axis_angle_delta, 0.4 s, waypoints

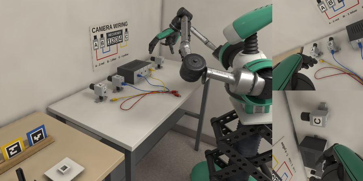R 508 -567 251, 88 47 2, 2 1 -100, 15, tips 15 26 124, 15 68 126, 6 44 74, -10 40 66, -21 38 60. L 490 -81 296, 0 0 -100, -100 0 0, 96, tips 15 12 123, 21 -106 124, 4 -106 125, -13 -107 122, -28 -104 102. Base. Camera 448 1090 612, 14 -89 -43, -99 -16 0

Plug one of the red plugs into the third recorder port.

right position: 0.1 0.0 0.0; rotation: -0.37 0.81 0.45 0.6; gripper: 1.6; thumb: 0.0 -0.1 0.0; index: 0.0 0.0 0.0; middle: 0.0 0.0 0.0; ring: 0.0 0.0 0.0; little: 0.1 0.0 -0.1
left position: 0.0 0.0 0.0
base: -0.6 -8.9 2.4
